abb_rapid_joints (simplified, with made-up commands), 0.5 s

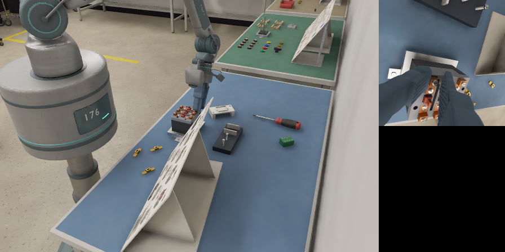R joints -57 61 100 -28 43 -107, 348 342 104, 9 -44 -89, 12 -88 45, 17. Torso joints 429. Base. Camera 884 -535 732, -45 69 -57, 84 54 -2
MoveAbsJ [-56.8,61.0,99.5,-27.7,42.7,-107.2], v10, fine, tool0;
g_MoveTo 16.9;
Set_torso [429.0];
Set_base [0.0,0.0,0.0];

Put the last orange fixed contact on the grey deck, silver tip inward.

MoveAbsJ [-57.2,58.7,99.9,-26.5,44.5,-108.3], v20, fine, tool0;
Set_base [0.3,-0.2,0.0];
